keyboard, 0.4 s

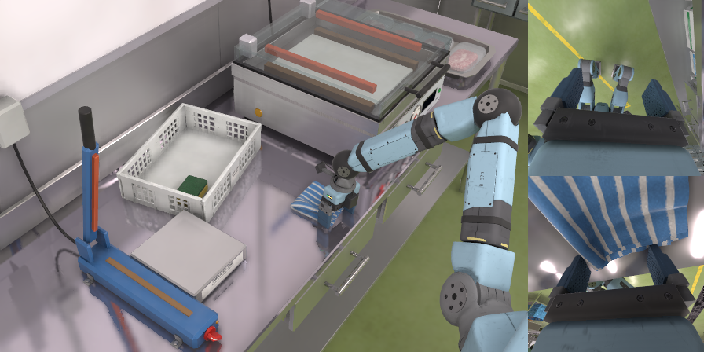R 213 1201 1199, -8 99 -7, 74 10 66, 91. L -30 1041 434, 0 100 0, -15 0 99, 94. Camera 2071, 1 66 75, 100 -1 0

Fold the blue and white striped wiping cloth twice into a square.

R> d4 f1 w4 x13
